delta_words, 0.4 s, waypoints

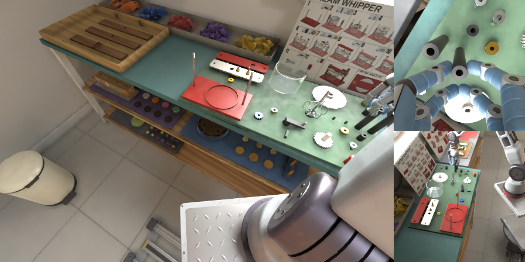R 566 427 374, 0 100 0, -98 0 -19, 15, tips 18 -15 146, 18 17 146, -18 5 146, -18 -7 146. Head -5 56. Camera 534, 0 83 55, 100 0 0

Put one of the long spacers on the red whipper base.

R up 3 close 15t500504499i500494498m500493497r500507497
